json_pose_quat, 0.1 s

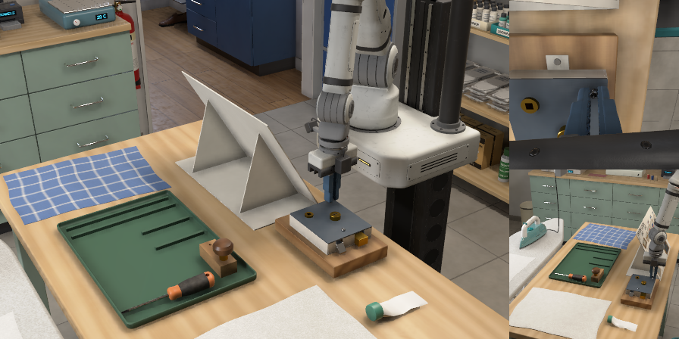R 333 187 87, 1 0 -100, -100 -7 -1, 8. Base. Camera 1240 1314 933, -46 -75 -47, -84 54 -2
{"arm": {"position": [0.333, 0.187, 0.087], "rotation": [0.004, -0.730, 0.683, -0.003], "gripper": 0.008}, "base": [0.000, 0.000, 0.000]}

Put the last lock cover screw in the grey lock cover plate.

{"arm": {"position": [0.333, 0.188, 0.082], "gripper": 0.000}}
